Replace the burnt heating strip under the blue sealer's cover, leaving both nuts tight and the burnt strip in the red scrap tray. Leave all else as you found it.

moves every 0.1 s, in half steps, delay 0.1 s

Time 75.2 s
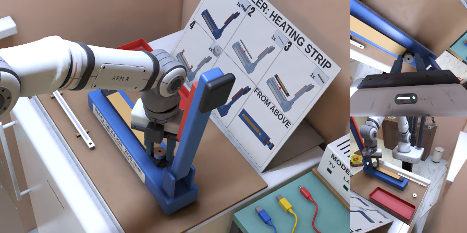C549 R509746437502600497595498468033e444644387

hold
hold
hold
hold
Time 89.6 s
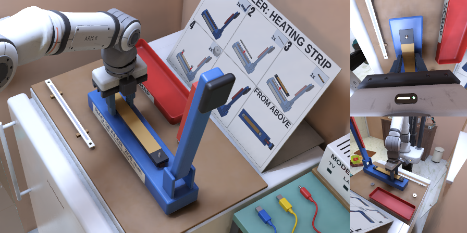C549 R486751472500600500584500554031e439649404

hold
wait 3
R500488500
R502478499
R502466499
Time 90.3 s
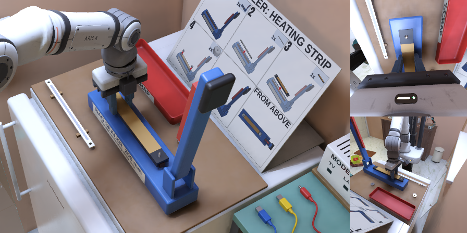C549 R486750472500600500584500554029e439649404

R502462499
R499464498
R501472497
R500484500
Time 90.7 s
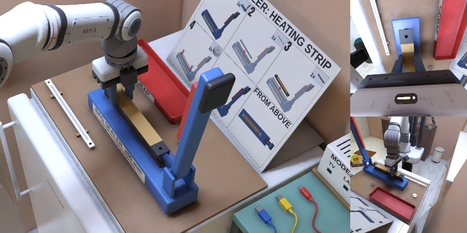C549 R486743472500600500584500554029e437648402

hold
R500500500
hold
hold
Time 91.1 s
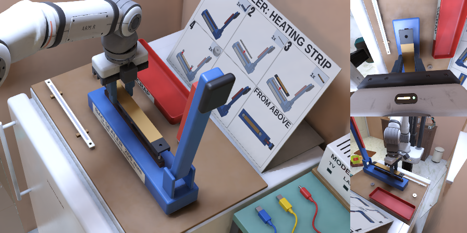C549 R486741472500600500584500554029e437647401

hold
R493486497
R485474491
R457478473
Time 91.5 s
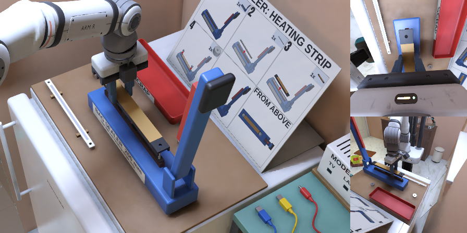C549 R486740472500600500584500554029e437647401

R434490452
R430498426
R448498405
R484502395
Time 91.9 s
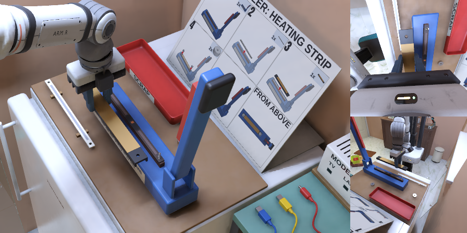C549 R473738460500600500584500554029e428640392

R517508395
R541526404
R548546418
R535578447
